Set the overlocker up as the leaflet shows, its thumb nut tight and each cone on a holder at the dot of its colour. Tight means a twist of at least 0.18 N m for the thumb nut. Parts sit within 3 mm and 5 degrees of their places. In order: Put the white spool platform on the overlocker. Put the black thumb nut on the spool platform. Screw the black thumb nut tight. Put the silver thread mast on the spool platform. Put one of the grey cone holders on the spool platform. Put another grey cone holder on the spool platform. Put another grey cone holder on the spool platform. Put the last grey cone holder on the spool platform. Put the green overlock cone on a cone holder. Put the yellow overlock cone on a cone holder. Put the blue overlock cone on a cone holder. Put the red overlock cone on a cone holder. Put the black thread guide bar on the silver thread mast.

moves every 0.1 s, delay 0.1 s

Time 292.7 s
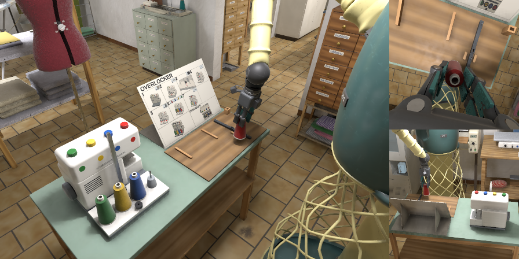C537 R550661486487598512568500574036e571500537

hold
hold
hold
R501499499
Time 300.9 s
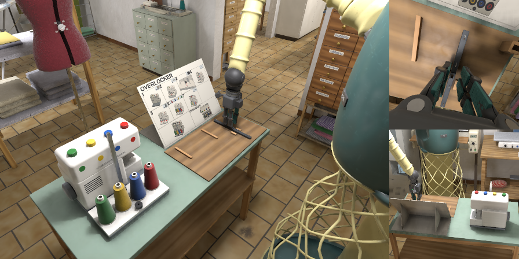C537 R541682513499600500567501574024e576515551

R500500500
hold
R500501500
R499505500
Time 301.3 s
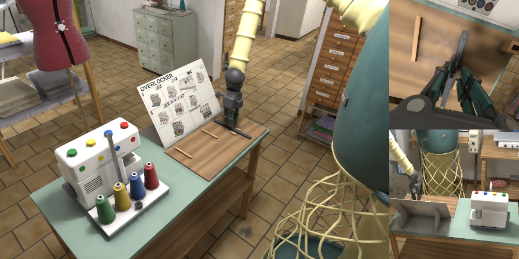C537 R541682514499600500567501574024e576516551

R498511500500499499500
R498514501
R499513501
R500510500
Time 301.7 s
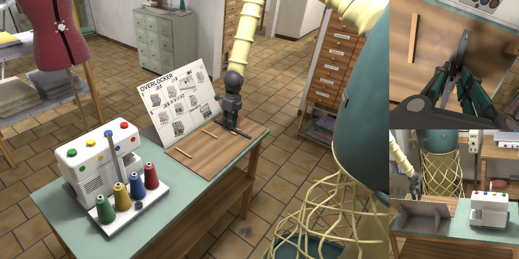C537 R541687514500600500567500575024e573520550

R500507499501500500483
R500503499
R500499499500500500500
hold
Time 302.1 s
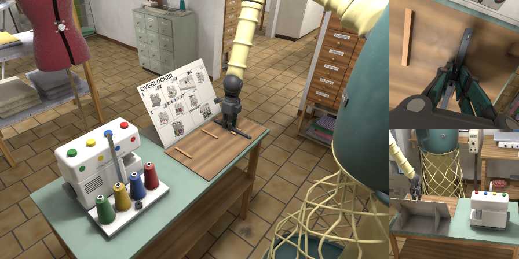C537 R541690514501600500567499575013e572522550

R501497500
R500491500
R499482499
R499477498
